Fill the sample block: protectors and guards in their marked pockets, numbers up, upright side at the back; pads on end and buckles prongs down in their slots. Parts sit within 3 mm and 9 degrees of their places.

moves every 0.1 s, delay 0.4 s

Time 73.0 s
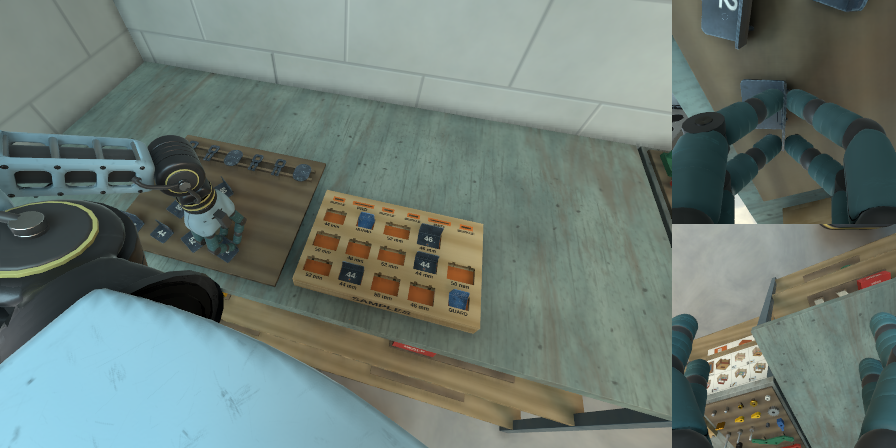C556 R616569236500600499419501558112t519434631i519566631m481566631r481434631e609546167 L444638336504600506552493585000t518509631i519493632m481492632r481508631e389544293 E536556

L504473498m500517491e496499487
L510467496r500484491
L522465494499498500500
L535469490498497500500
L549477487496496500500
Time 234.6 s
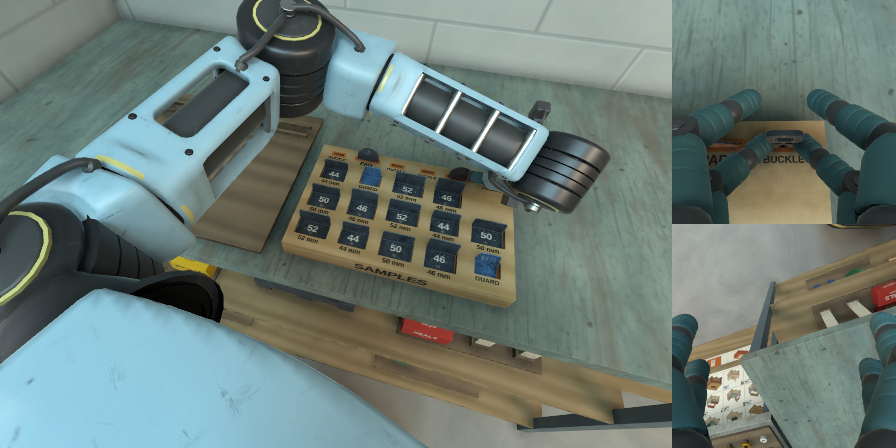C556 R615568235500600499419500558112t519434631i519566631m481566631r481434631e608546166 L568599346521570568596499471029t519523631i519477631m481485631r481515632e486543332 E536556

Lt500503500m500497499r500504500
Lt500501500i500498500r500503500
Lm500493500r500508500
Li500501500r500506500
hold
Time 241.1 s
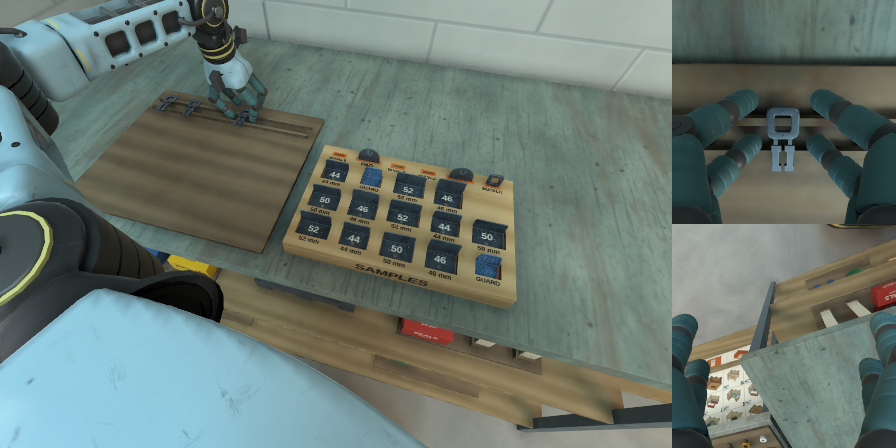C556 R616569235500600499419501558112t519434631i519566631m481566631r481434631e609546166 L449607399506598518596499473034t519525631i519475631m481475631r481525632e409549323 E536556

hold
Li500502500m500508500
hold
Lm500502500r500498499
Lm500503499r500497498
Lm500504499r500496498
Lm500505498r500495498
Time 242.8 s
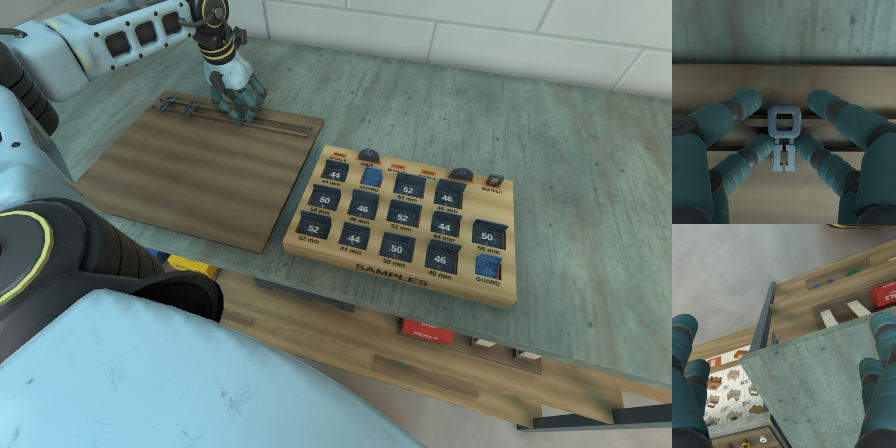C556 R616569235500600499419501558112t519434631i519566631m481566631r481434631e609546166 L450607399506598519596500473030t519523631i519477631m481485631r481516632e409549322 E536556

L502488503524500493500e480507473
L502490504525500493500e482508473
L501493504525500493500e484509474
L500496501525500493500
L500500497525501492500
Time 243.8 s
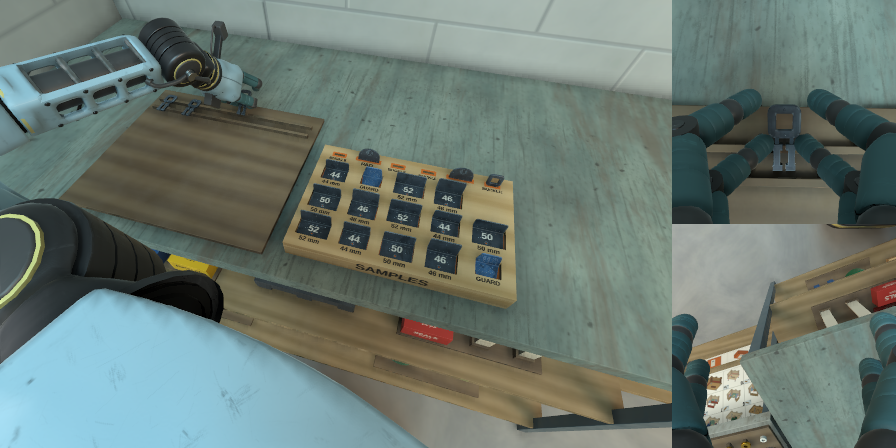C556 R616569235500600499419501558112t519434631i519566631m481566631r481434631e609546166 L450601402519566573596501474030t519523631i519477631m481485631r481516632e393553302 E536556

L498502490
L497499492497500501500
L498497494492500502500
L498496495489500503500
L499496495488500503500
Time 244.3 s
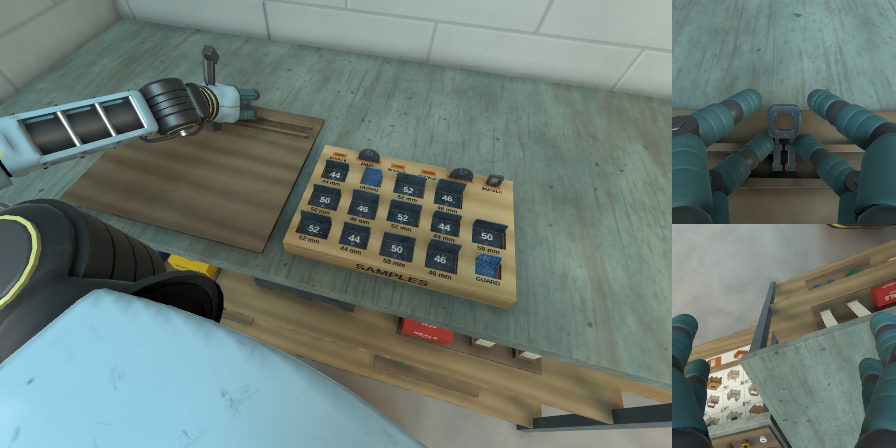C556 R616569236500600499419501558112t519434631i519566631m481566631r481434631e609546167 L450603399523551583596500473030t519523631i519477631m481485631r481516632e390556295 E536556

L499497495487500504500
L499498495487500504500
L499499495490501503500
L499499496493501502500
L499499497
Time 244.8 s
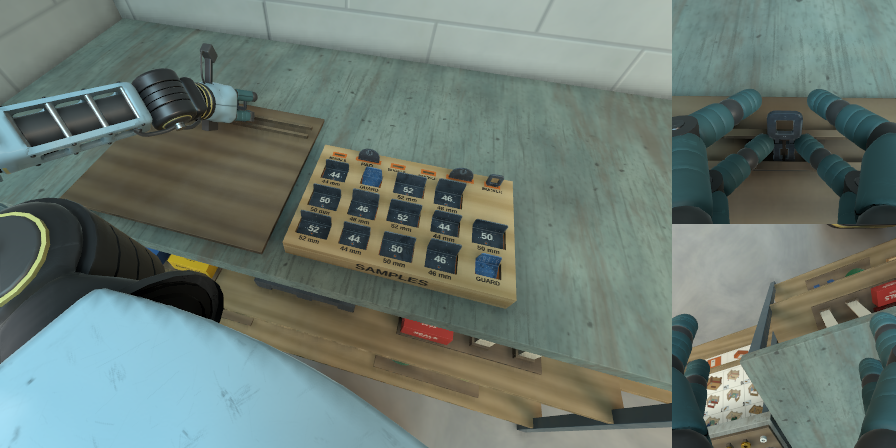C556 R616569236500600499419501558112t519434631i519566631m481566631r481434631e609546167 L449602397521560577596500473030t519523631i519477631m481485631r481516632e391553296 E536556

L499498498
L500492498
L501484499e500503499
L505474498e500503500
L511467496499499499500
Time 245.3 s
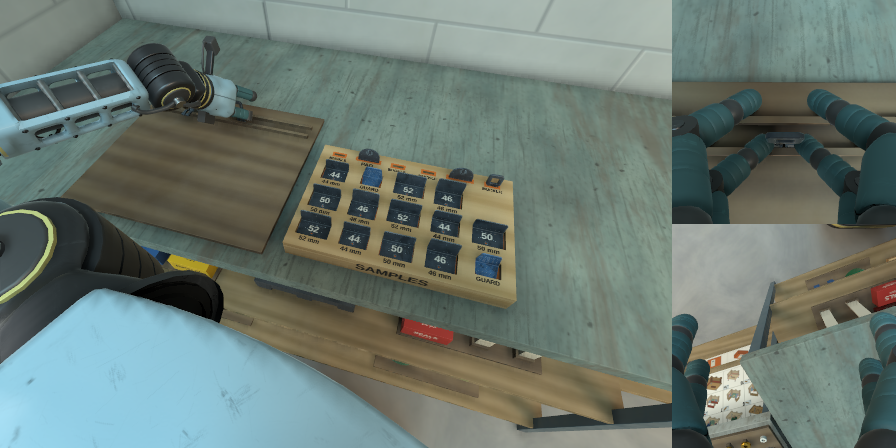C556 R616569235500600499419501558112t519434631i519566631m481566631r481434631e609546166 L448602395520569569596500472030t519523631i519477631m481485631r481516632e391552298 E536556

L523468491497499499500
L536472486496499499500
L548481481494500500500
L557489477493500500500
L561495474493499499500
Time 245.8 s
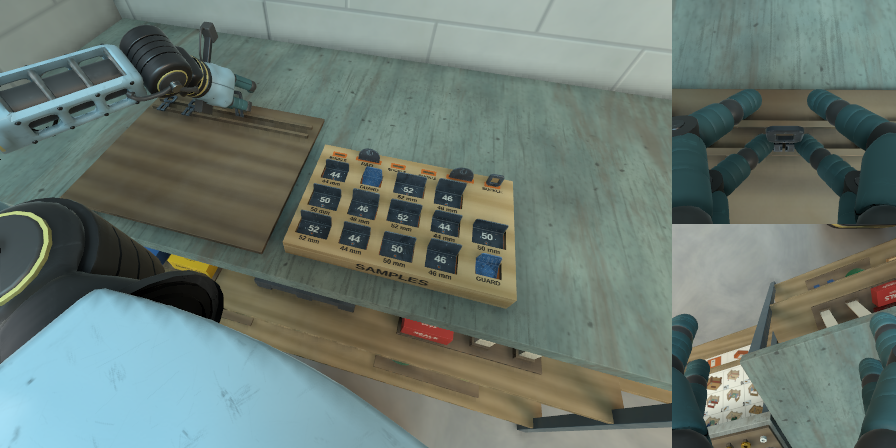C556 R616568236500600499419501558112t519434631i519566631m481566631r481434631e609546167 L452593394520570568596499473030t519523631i519477631m481485631r481516632e392552298 E536556

L563498473492499499500
L564498473492499499500
L564499473492499499500
L564499472492499499500e541490540
L564499472492500499500e546488539
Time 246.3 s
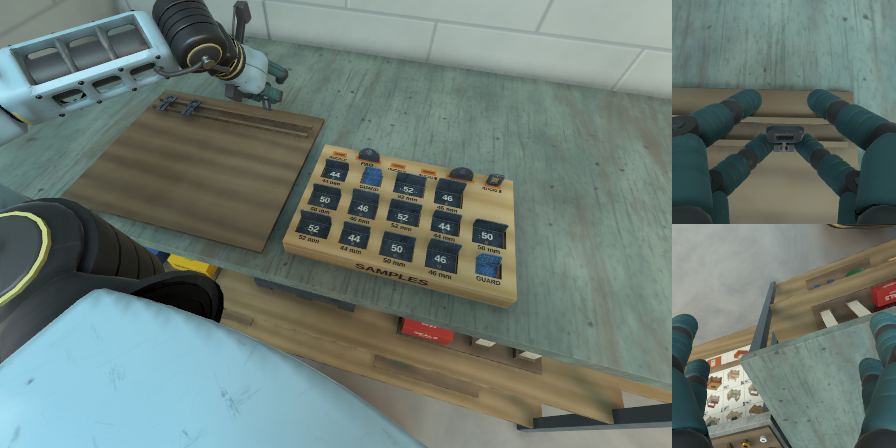C556 R616568236500600499419501558112t519434631i519566631m481566631r481434631e609546167 L471588387519576563597497474030t519523631i519477631m481485631r481516632e398549311 E536556

L564499472492500499500e550488537
L563499472492499499500e554489534
L564499472492499499500e556488530
L564499473493499499500
L564499473493500499500
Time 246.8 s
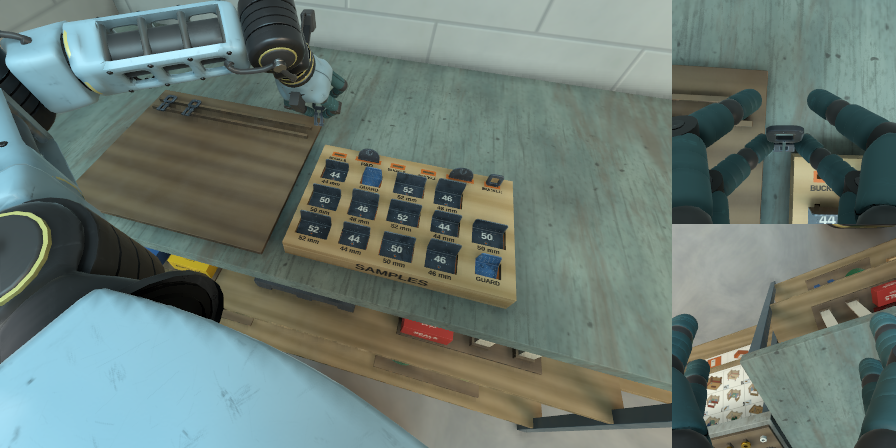C556 R616569235500600499419501558112t519434631i519566631m481566631r481434631e609546166 L497588376519582554597493476030t519523631i519477631m481485631r481516632e415546327 E536556

L563500473493500498500
L559503474493499498500
L552507476493499498500
L540514482
L527520487496500499500
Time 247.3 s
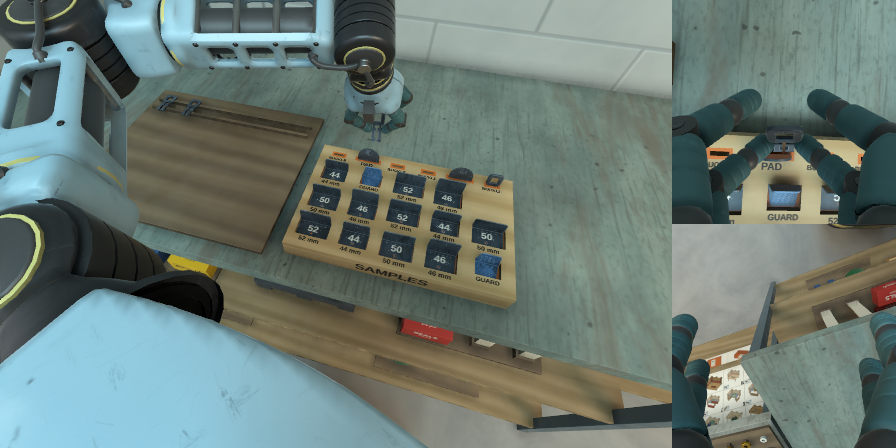C556 R616569235500600499419501558112t519434631i519566631m481566631r481434631e609546166 L525588364519587545597489479030t519523631i519477631m481485631r481516632e438542338 E536556

L515520493
L506517496
hold
L499505499
hold
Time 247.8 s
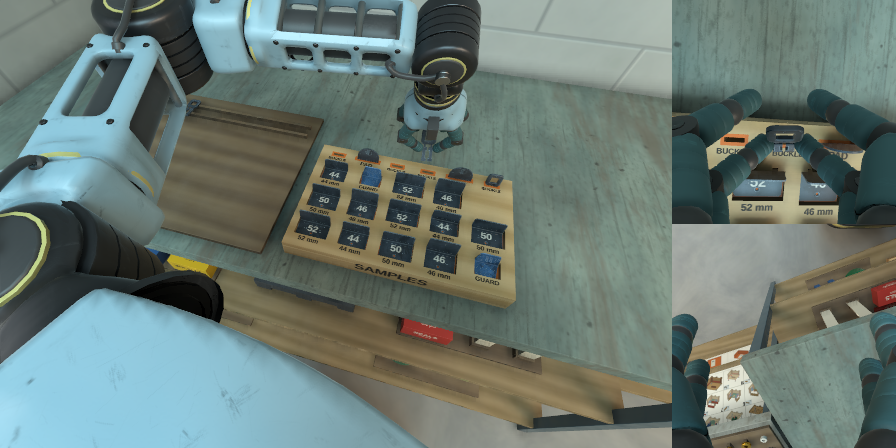C556 R615569235500600499419500558112t519434631i519566631m481566631r481434631e608546166 L541593358520590539597487481030t519523631i519477631m481485631r481516632e453543340 E536556

hold
hold
hold
hold
hold
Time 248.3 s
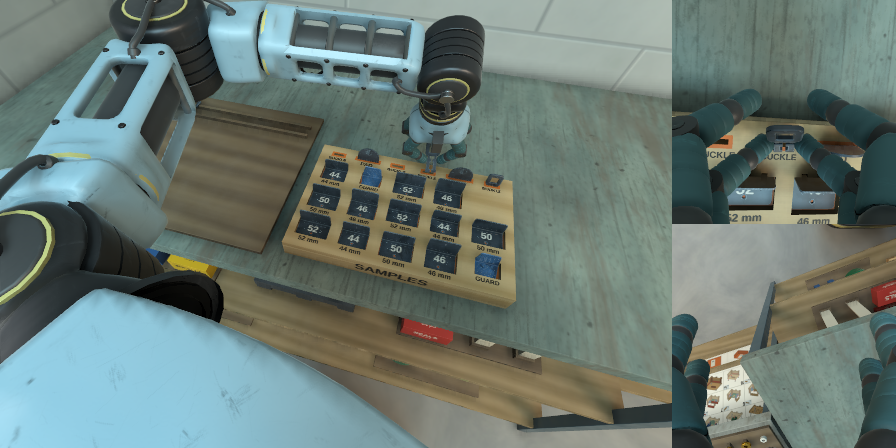C556 R616569235500600499419500558112t519434631i519566631m481566631r481434631e608546166 L542597357520590538597487480030t519523631i519477631m481485631r481516632e454545340 E536556

L498500500
hold
hold
L499499500
L499499500
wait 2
L499500500500500499500
L498501500
L498502501
L499502502
L500502503
L500502503
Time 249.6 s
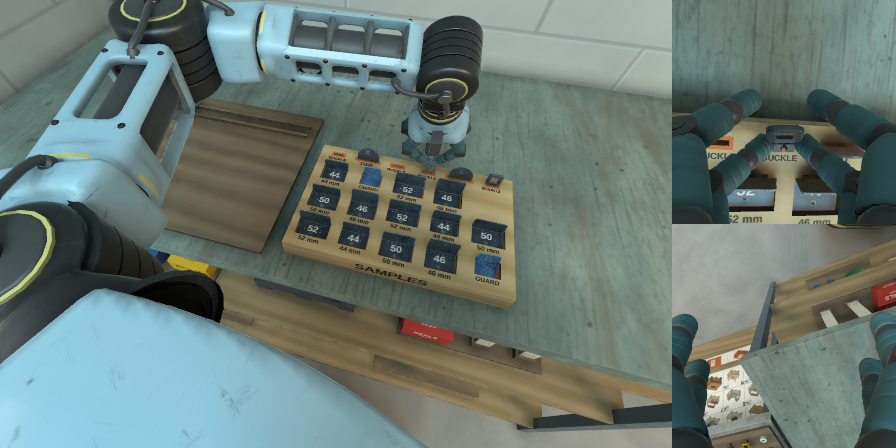C556 R616569235500600499419500558112t519434631i519566631m481566631r481434631e608546166 L542597357521590538597486480030t519523631i519477631m481485631r481516632e454545340 E536556

L499502502501500499500
L498501501503501498500
L497500499507502498500
L497499496511503498500
L497499493516504499500e498497500
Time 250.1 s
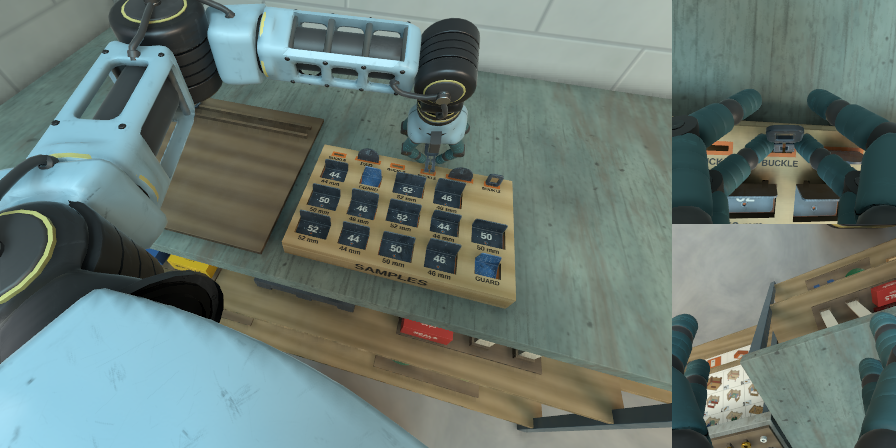C556 R616569235500600499419500558112t519434631i519566631m481566631r481434631e608546166 L542598358521590538597486480030t519523631i519477631m481485631r481516632e453545340 E536556

L498499491519504500500e503496500
L500498490520503502500e510496500
L501499491519502503500e515498500
L501499493516500504500e519497499
L501500494512499504500e518498499
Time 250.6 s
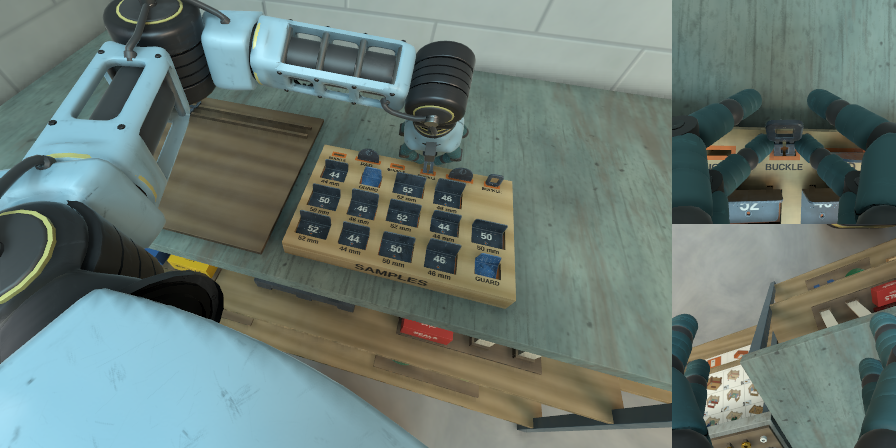C556 R616569235500600499419500558112t519434631i519566631m481566631r481434631e608546166 L541598357524582551596488474030t519523631i519477631m481485631r481516632e452545340 E536556

hold
hold
hold
hold
L498500499501500500500
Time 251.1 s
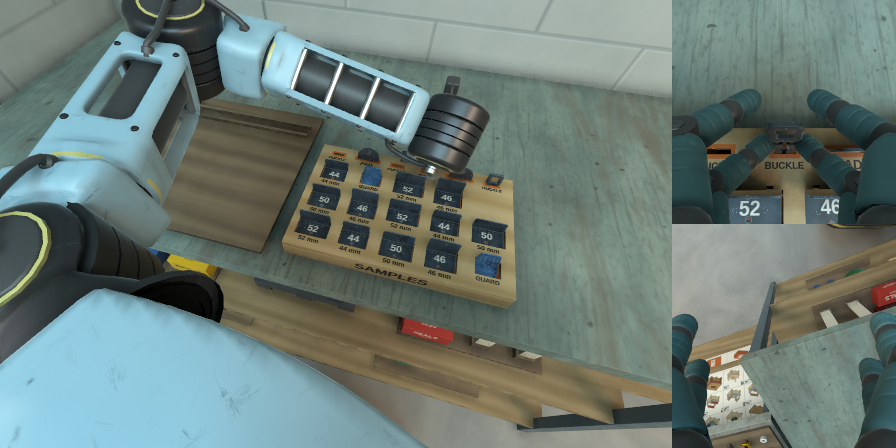C556 R616568235500600500419500558112t519434631i519566631m481566631r481434631e608546167 L542597355521571567596498472030t519523631i519477631m481485631r481516632e458543340 E536556

L498502498
L498503497
L498504496501500499500
L498504497
L498503498
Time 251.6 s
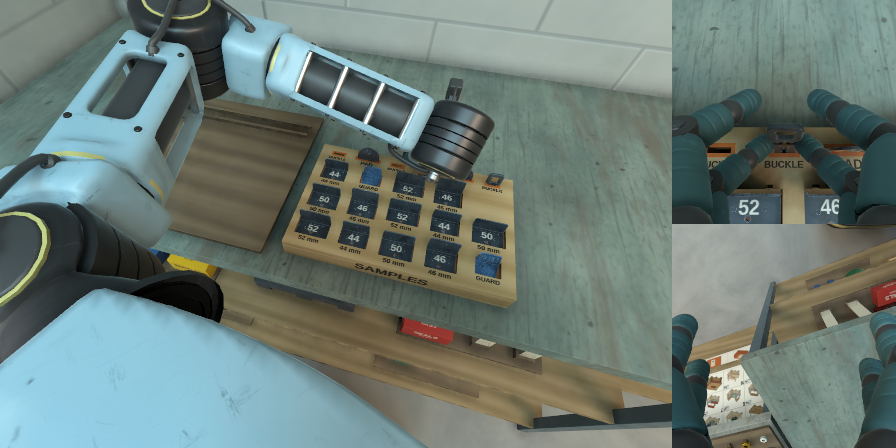C556 R616568235500600499419500558112t519434631i519566631m481566631r481434631e608546166 L542597355521570568596498472030t519523631i519477631m481485631r481516632e459543340 E536556

L498502499
hold
hold
hold
Lm500499500r500499500
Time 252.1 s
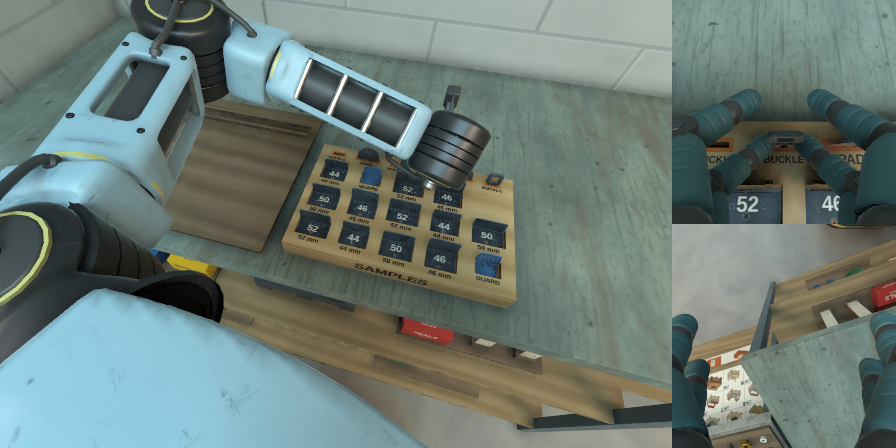C556 R616568235500600499419500558112t519434631i519566631m481566631r481434631e608546166 L541599354521570568596498472030t519523631i519477631m481485631r481516632e459544340 E536556

Lm500499500r500499500
L500499500t500501500i500499500r500501500
Lt500504500i500496500m500498500r500503500
L500498499t500503500i500497500m500497500r500504500
L499497499t500501500
L499495499m500492500r500507499
L499492500
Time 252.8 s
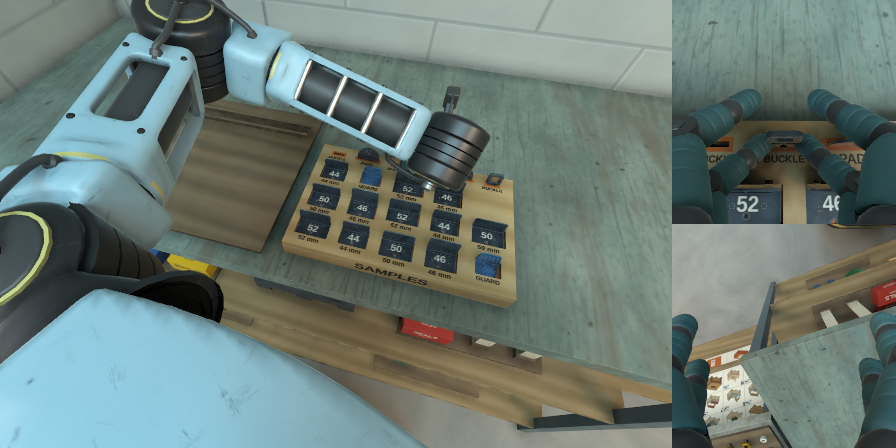C556 R616568235500600499419500558112t519434631i519566631m481566631r481434631e608546167 L541599354521570568596498472032t519524631i519476631m481483631r481517632e459544340 E536556

L497486501
L494482502
L484481506498500501500
L473483512496500501500
L459488519494500502500
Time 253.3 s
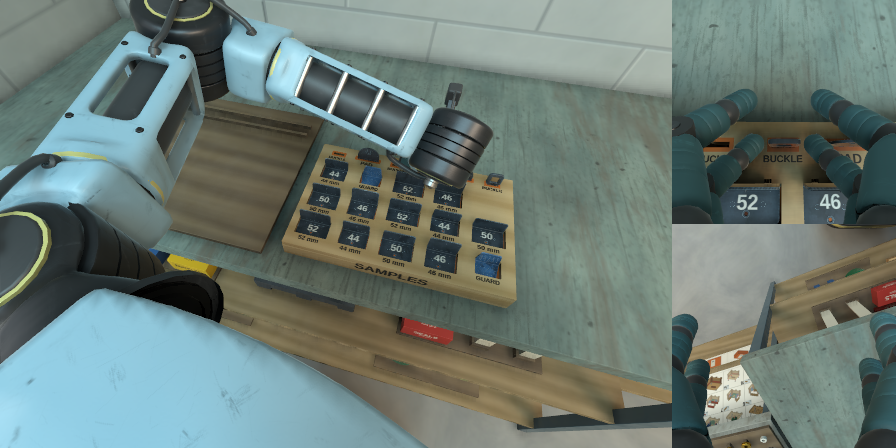C556 R616568235500600499419500558112t519434631i519566631m481566631r481434631e608546166 L541596354521570569596498472035t519525631i519474631m481475631r481525631e458543340 E536556

L448492523493501502500
L440495526493501503500
L436497528492501503500
L435499528491501503500
L435499529491500503500e441505474
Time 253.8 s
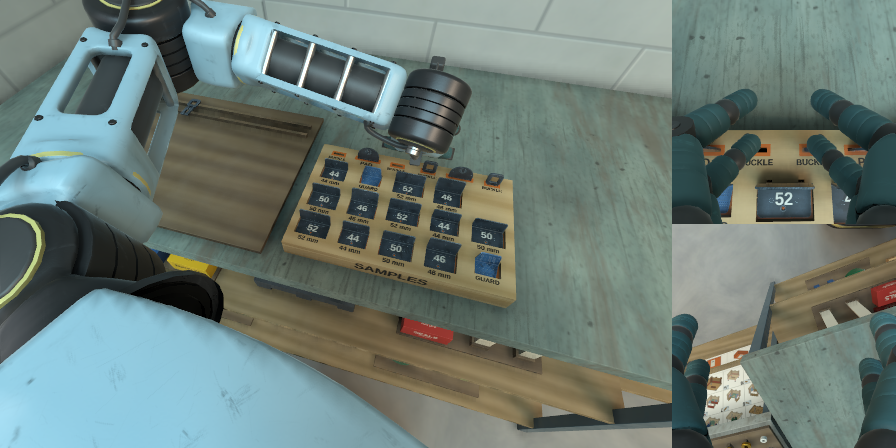C556 R616568235500600500419500558112t519434631i519566631m481566631r481434631e608546166 L530591359520574564596498472035t519525631i519474631m481475631r481526631e445541339 E536556

L435499529491500503500e448505472
L435499529492500503500
L434499528492501504500
L434499529492501504500
L434499529491501504500
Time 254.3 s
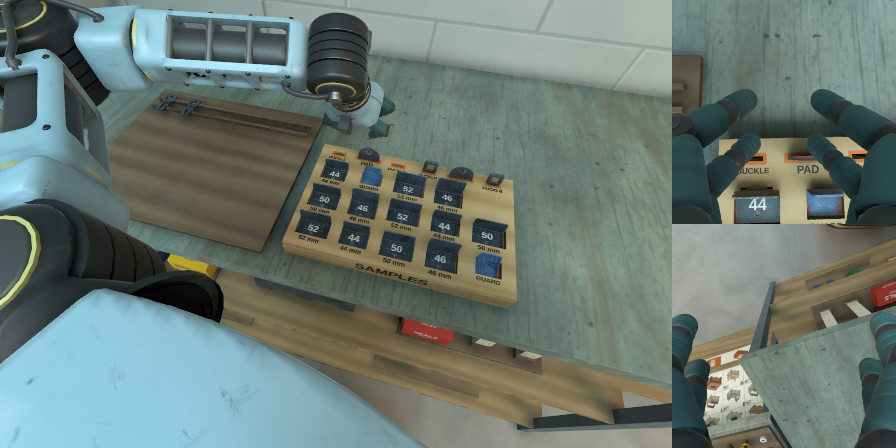C556 R616568235500600500419500558112t519434631i519566631m481566631r481434631e609546166 L505590370518582555596499471035t519525631i519474631m481474631r481526631e419544330 E536556

L435499529491501503500
L435499529491501503500
L435499528492501503500
L434499528492500504500
L435499528492500504500
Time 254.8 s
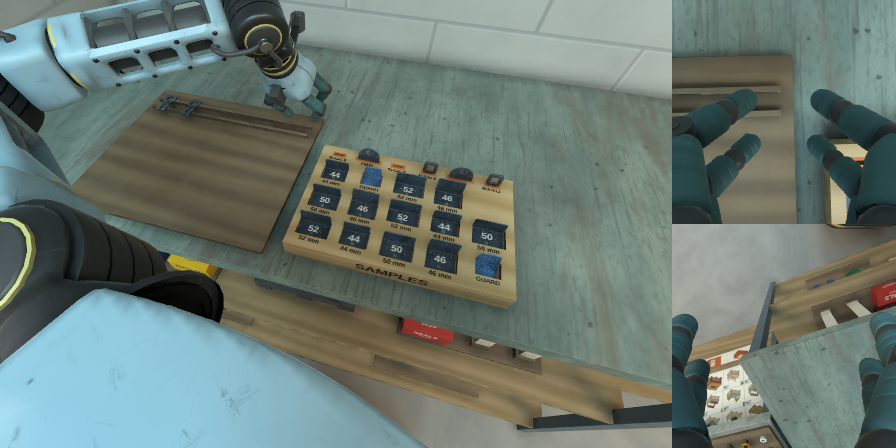C556 R616569235500600499419500558112t519434631i519566631m481566631r481434631e609546166 L479590382515589544595499469035t519525631i519474631m481474631r481526631e405548319 E536556

L435499529492501504500
L435499529492501503500
L435501528492501503500
L436503528492501504500
L440509526492501504500
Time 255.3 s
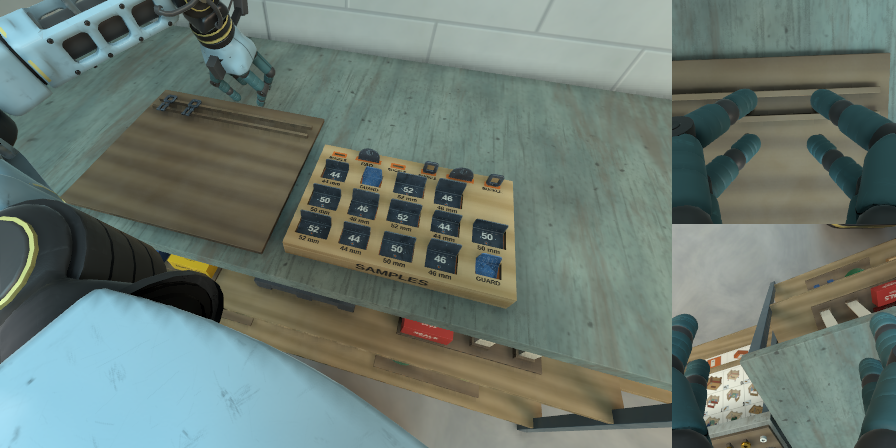C556 R616569235500600499419500558112t519434631i519566631m481566631r481434631e609546166 L453590393512594533595499468035t519525631i519474631m481474631r481526631e401549315 E536556

L446516524493500504500
L457522518495500503500
L470525513497500503500
L482523507
L491518503
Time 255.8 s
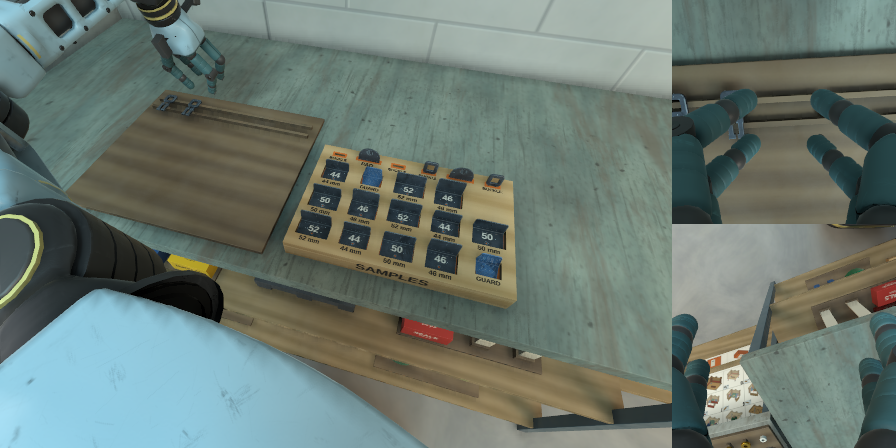C556 R616568235500600499419501558112t519434631i519566631m481566631r481434631e609546166 L428593404509597521594499467035t519525631i519474631m481474631r481526631e405548319 E536556

L497511501
hold
L500501499500500500500
hold
L500499499
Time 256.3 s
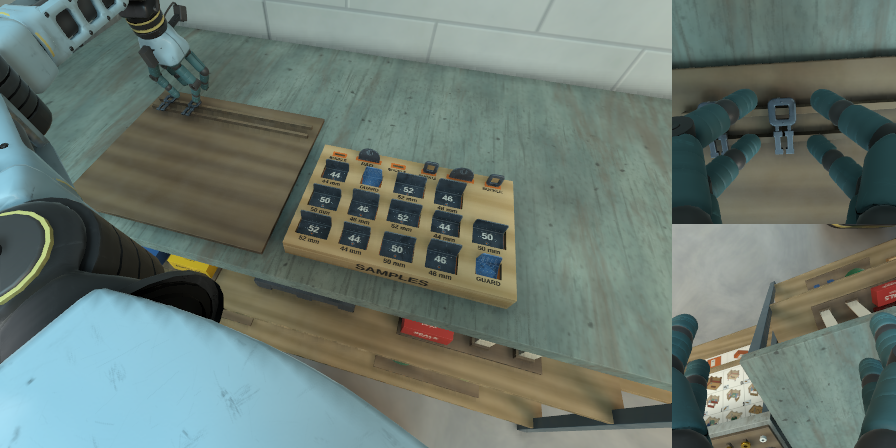C556 R616568235500600499419501558112t519434631i519566631m481566631r481434631e609546166 L420602408506598518594500467035t519525631i519474631m481474631r481526631e408548322 E536556

hold
L500500499
L500504500500496500500
L500508500500493500500
L500511500
L500511499500496500500
L500509499
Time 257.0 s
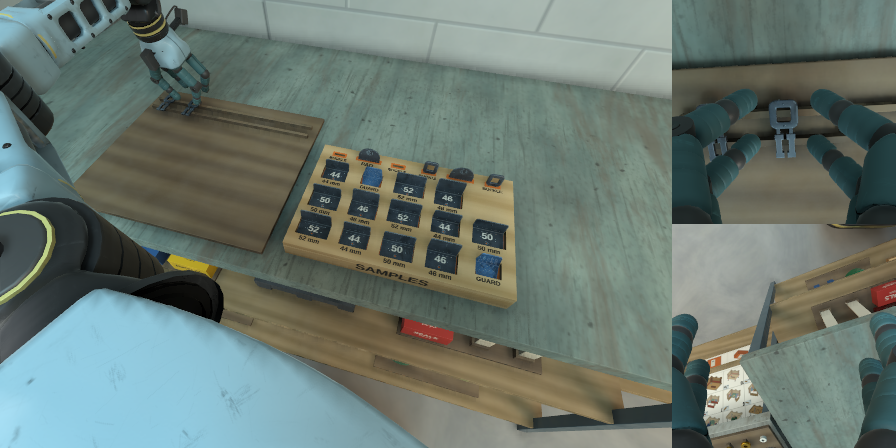C556 R616568235500600499419501558112t519434631i519566631m481566631r481434631e609546166 L420602408506598518594500467035t519525631i519474631m481474631r481526631e408548322 E536556

L500507499
hold
hold
hold
hold
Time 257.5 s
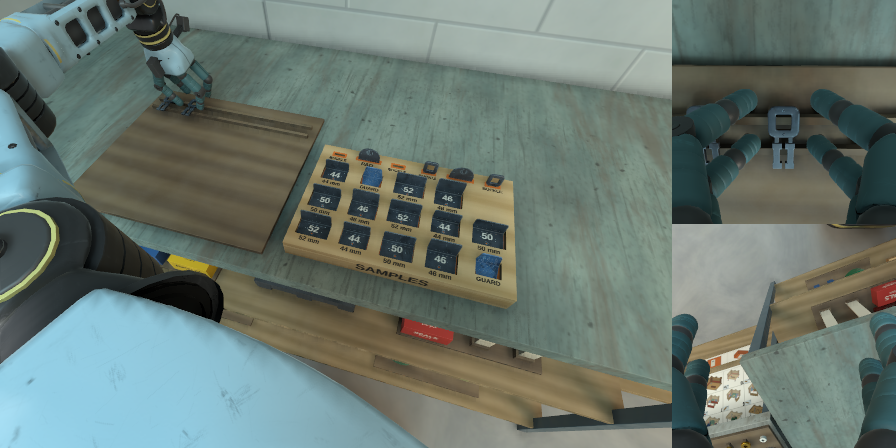C556 R616568235500600499419501558112t519434631i519566631m481566631r481434631e609546166 L420607408505598518596500473035t519525631i519474631m481474631r481526631e408549322 E536556

hold
hold
hold
L501499498
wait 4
Lt500497500i500503500m500510500r500490500
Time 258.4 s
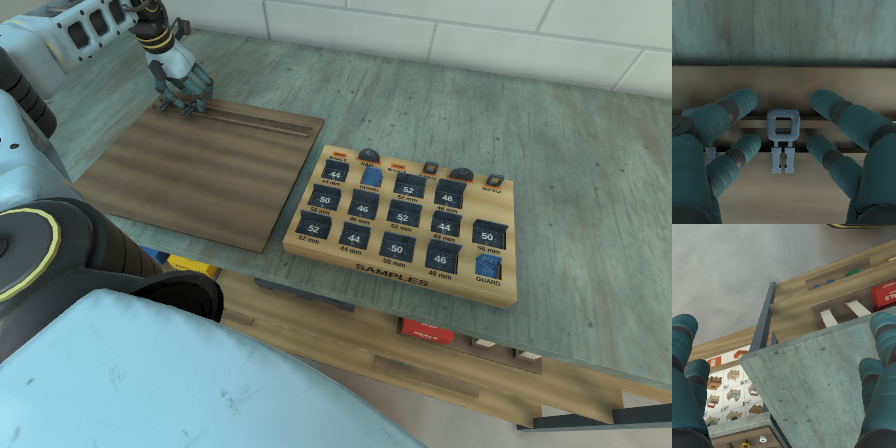C556 R616568235500600499419501558112t519434631i519566631m481566631r481434631e609546166 L420607408505598518596500473035t519525631i519474631m481474631r481526631e408549322 E536556

hold
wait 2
Lm500503499r500497500
Lm500505499r500495500
Lm500507498r500493499
Lm500508498r500492498
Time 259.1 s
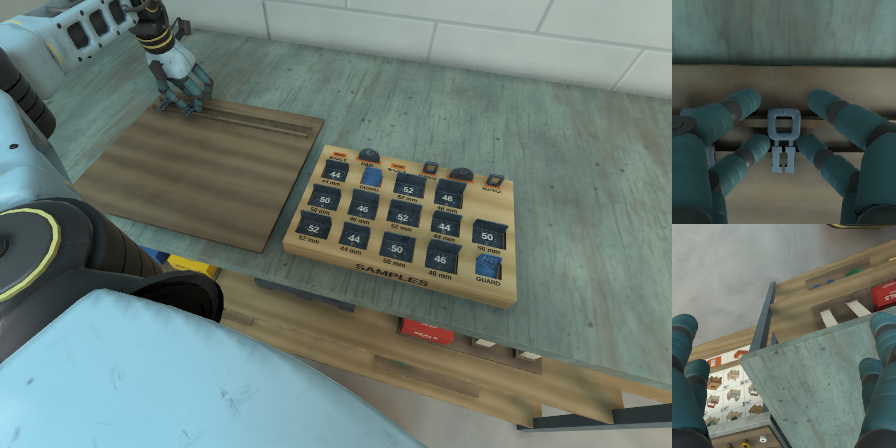C556 R616568235500600499419501558112t519434631i519566631m481566631r481434631e609546166 L420607408505598518596500473029t519522631i519477631m481483632r481517631e408549322 E536556

Lm500508497r500492497
Lm500508497
hold
hold
L499495498506500499500
L499492498512500497500
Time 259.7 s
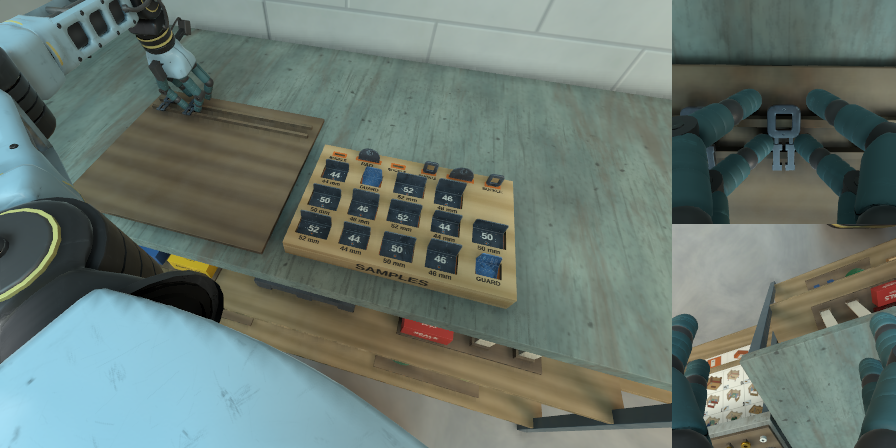C556 R616568235500600499419501558112t519434631i519566631m481566631r481434631e609546166 L420607408505598518596500473029t519522631i519477631m481485631r481515632e408549322 E536556

L500487499518500495500
L501485500522500493500
L501486502524501493500
L502488503524501493500
L502490503524501493500
L501493503525500492500
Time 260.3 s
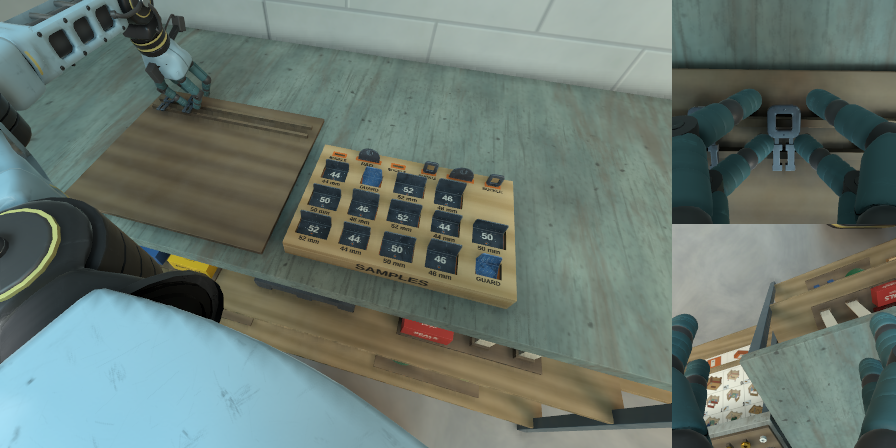C556 R616568235500600499419501558112t519434631i519566631m481566631r481434631e609546166 L420604408509594534596500473029t519522631i519477631m481485631r481516632e401549315 E536556

L500496500525500492500
L499499497525500492500e486506469
L498503494525500492500
L498505492524500493500
L499506491519501494500
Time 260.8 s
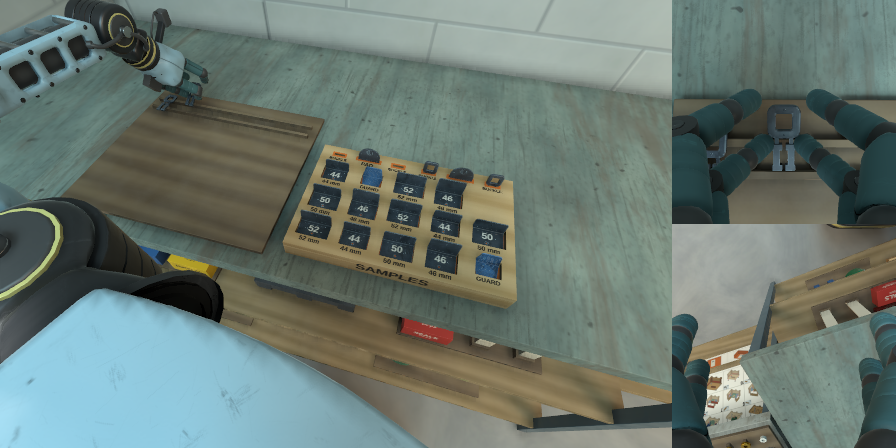C556 R616568235500600499419501558112t519434631i519566631m481566631r481434631e609546166 L421601411517576563596500473029t519522631i519477631m481485631r481516632e393550302 E536556

L499506490513501496500
L499504490
L498502490
L498499492498500501500
L498497493493500502500
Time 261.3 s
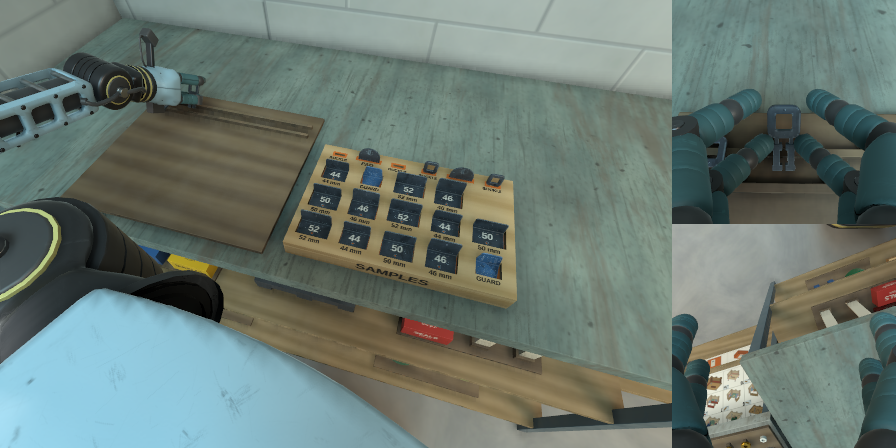C556 R616568236500600499419501558112t519434631i519566631m481566631r481434631e609546167 L420602409523552582596500473029t519522631i519477631m481485631r481516632e389552293 E536556

L499496495489500503500
L500496495487500503500
L500497495487500503500
L499497494487500503500
L499498495490500503500
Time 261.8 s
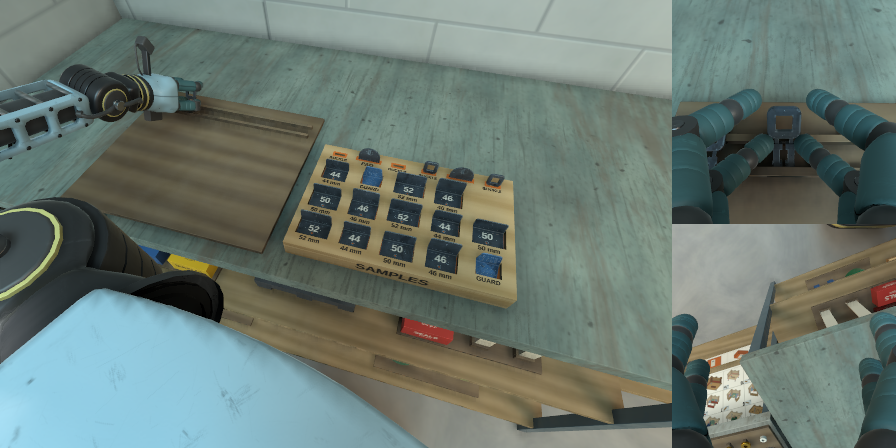C556 R616568236500600499419501558112t519434631i519566631m481566631r481434631e609546167 L419602406522557579596500473029t519522631i519477631m481485631r481515632e389551291 E536556

L499499496493500502500
L499499497
L499498497
L500491498
L501482499
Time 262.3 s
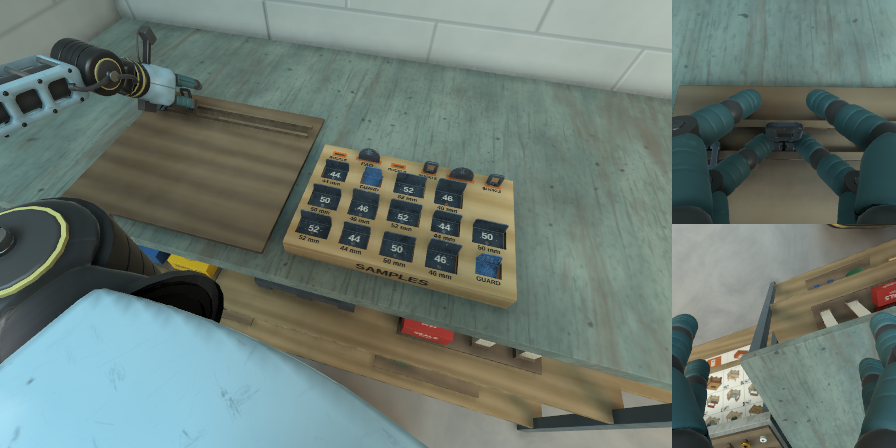C556 R616568236500600499419501558112t519434631i519566631m481566631r481434631e609546167 L419602404520568570596500473029t519522631i519477631m481485631r481515632e389549293 E536556

L506473498e500502497
L513467496499500500500
L526468491497500500500
L539473485496500500500
L552482480495500500500
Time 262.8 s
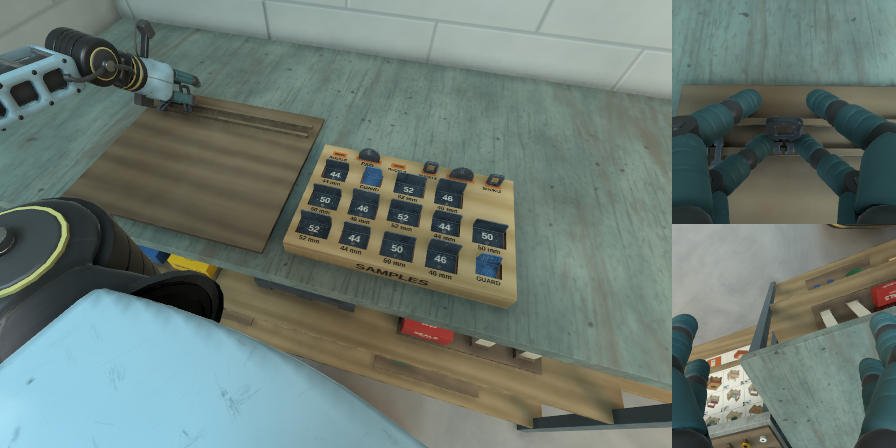C556 R616568236500600499419501558112t519434631i519566631m481566631r481434631e609546167 L420598404520570569596500473029t519522631i519477631m481485631r481515631e389549292 E536556

L560490476494499499500
L565495474493499499500e505500517
L566498473493499499500e509501522
L567498473493500499500e511502526
L567499472493500499500
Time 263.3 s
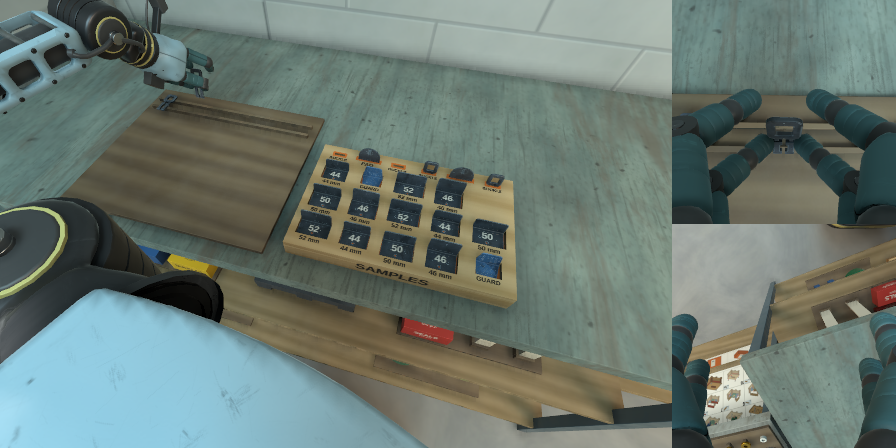C556 R616568236500600499419501558112t519434631i519566631m481566631r481434631e609546167 L435588398519573565596498473029t519522631i519477631m481485631r481515631e390548294 E536556

L567499472493499499500
L566499472493499499500
L566499472493499499500
L566499473493500499500
L567499473493500499500
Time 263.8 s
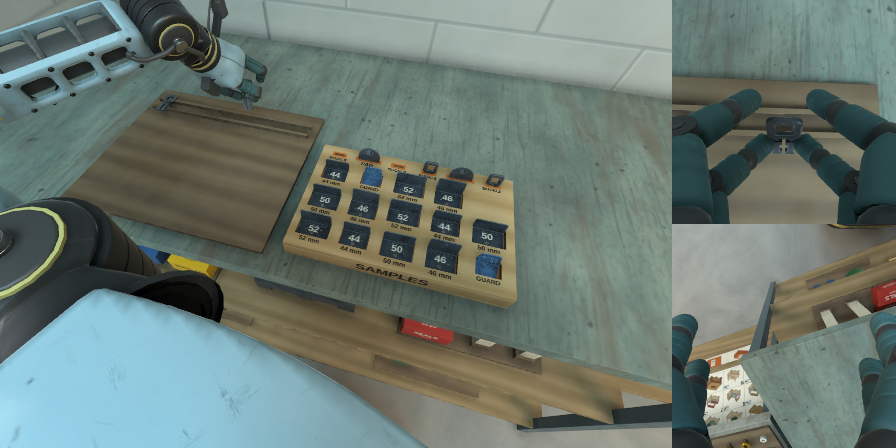C556 R616568236500600499419501558112t519434631i519566631m481566631r481434631e609546167 L462588388519579558597495475029t519522631i519477631m481485631r481515631e395548305 E536556

L567499472493499499500
L567499472493499499500
Re499500500 L567499472493499499500e551497538
L567500472493500499500
L566500473493500499500
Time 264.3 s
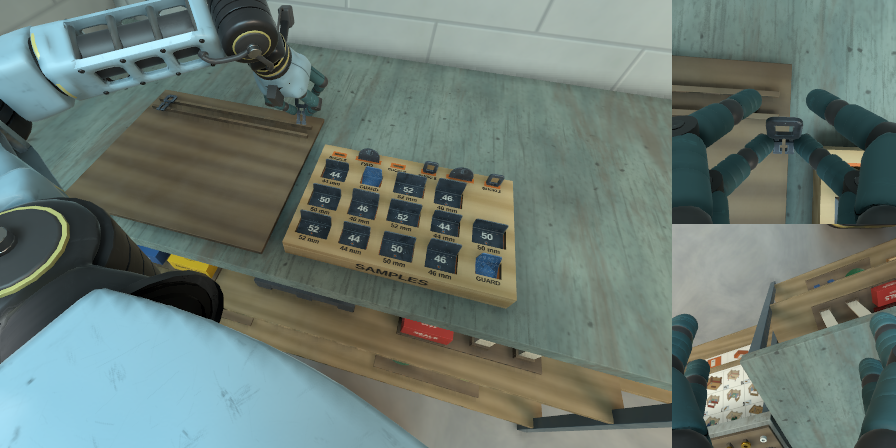C556 R616568235500600499419501558112t519434631i519566631m481566631r481434631e609546166 L489588377519584550597491477029t519522631i519477631m481485631r481515631e407548321 E536556

L562502474494499499500
L556506476494499499500
L544514481
L531520486497500499500
L517521492
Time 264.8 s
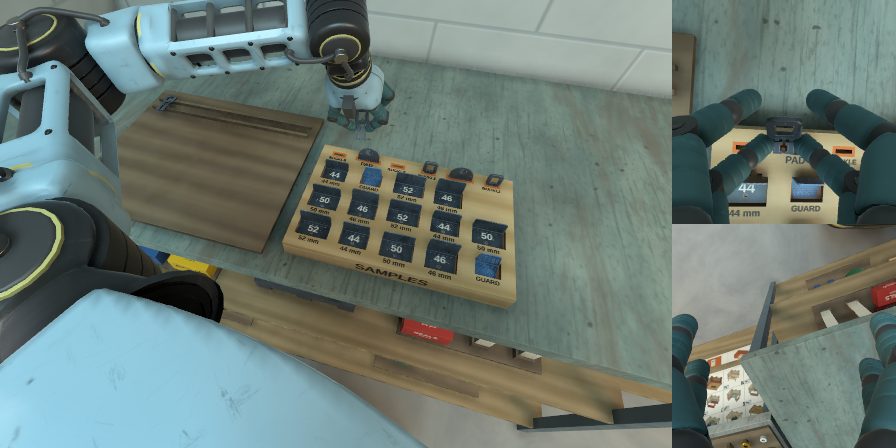C556 R616569235500600499419501558112t519434631i519566631m481566631r481434631e609546166 L518589365519589542597488480029t519522631i519477631m481485631r481515631e429548335 E536556

L508517496
L502511498
hold
hold
hold
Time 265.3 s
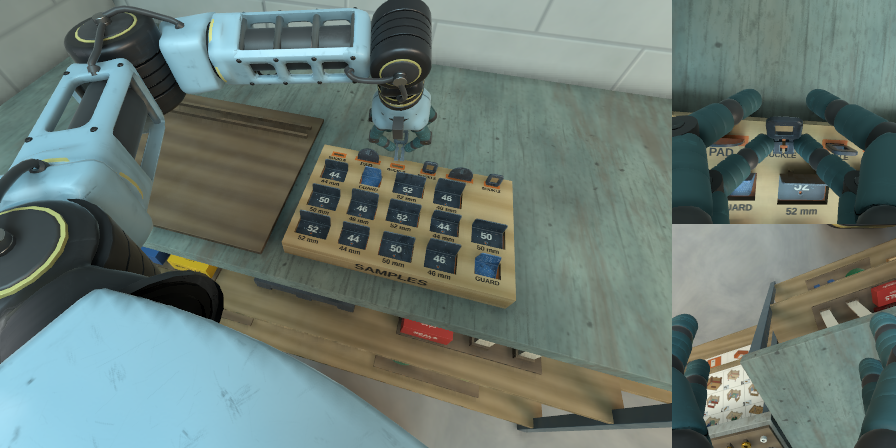C556 R616569235500600499419500558112t519434631i519566631m481566631r481434631e608546166 L528595361520590539597487481029t519522631i519477631m481485631r481515631e441550339 E536556

hold
hold
hold
L498500500
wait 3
L498499499504498499500
L497498498507495499500
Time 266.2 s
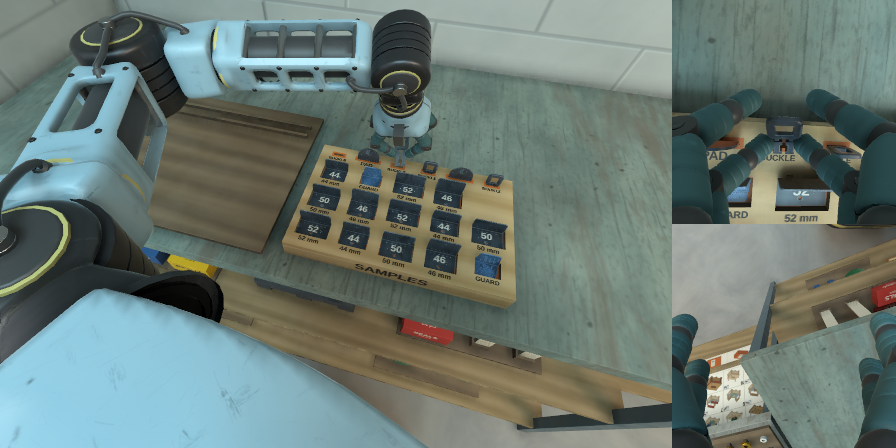C556 R616569235500600499419500558112t519434631i519566631m481566631r481434631e609546166 L528597361520590539597487480029t519522631i519477631m481485631r481515631e441551339 E536556

L497498497507496499500
L498498498505497500500
L499500500
L499502501
L500503501
L500503502
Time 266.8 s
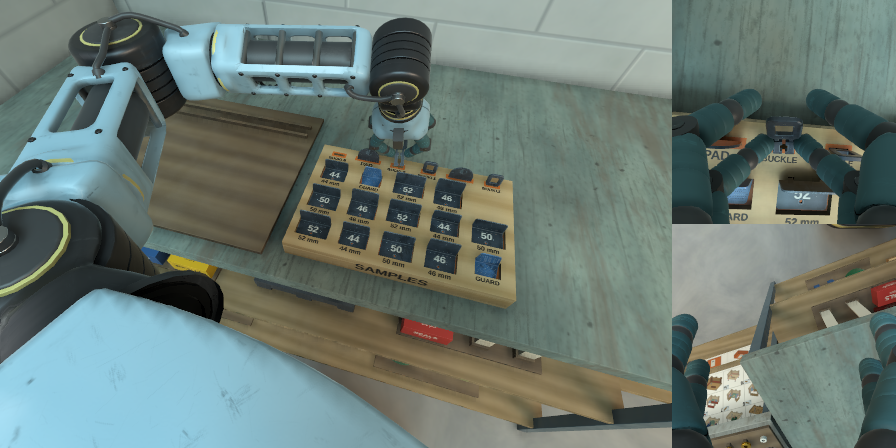C556 R616569235500600499419500558112t519434631i519566631m481566631r481434631e609546166 L528596361519587545598487483029t519522631i519477631m481485631r481515631e441551339 E536556

L500503502
L500502502
L499502502501501499500
L498501501503501499500
L497500498507502498500
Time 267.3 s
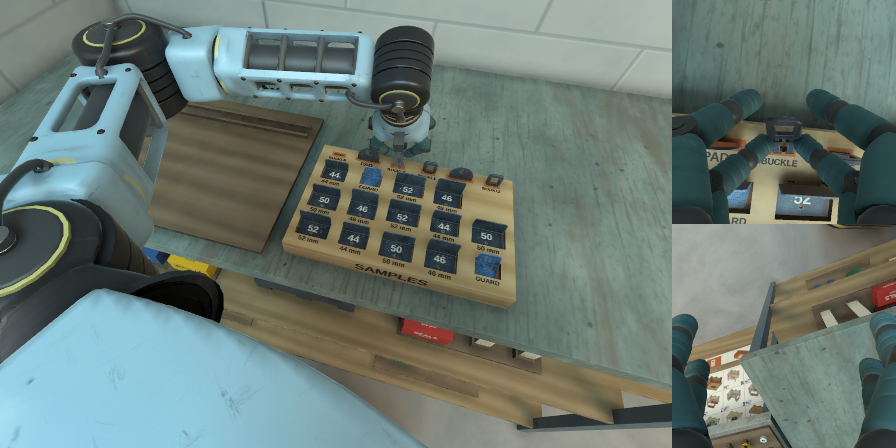C556 R616569235500600499419500558112t519434631i519566631m481566631r481434631e609546166 L528597361518587546598488484029t519522631i519477631m481485631r481515631e441551339 E536556

L496499496512503497500
L497498494514503497500
L498498493515503498500e498500499
Re500500501 L499499493514503500500e502499500
L499499493515502500500
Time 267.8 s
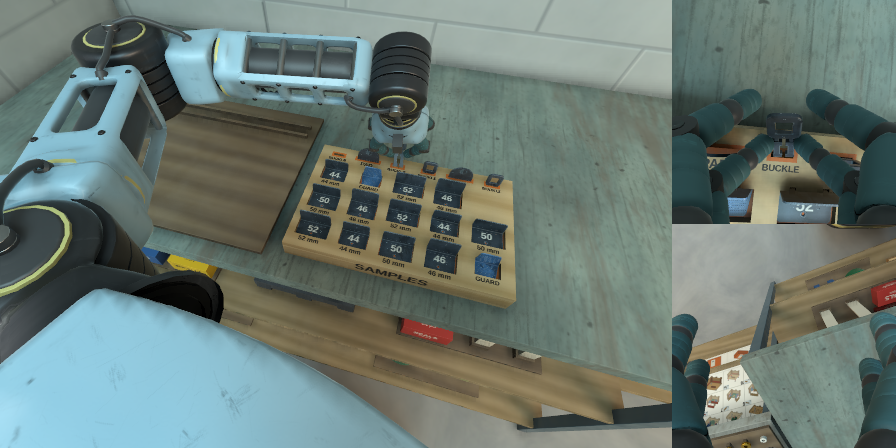C556 R616569235500600499419500558112t519434631i519566631m481566631r481434631e608546166 L528598362520584550598487482029t519522631i519477631m481485631r481515631e440552338 E536556

L500500492516502502500
L500500491518501503500
L501501492516500503500
L501501494513499503500
L500500496
